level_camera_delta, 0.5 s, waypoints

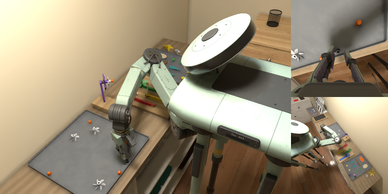R -143 980 770, 0 100 1, 78 0 62, 28. Base. Camera 1041, -3 65 76, 100 5 0

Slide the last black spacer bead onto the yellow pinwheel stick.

R500510493499499500500 B500500500
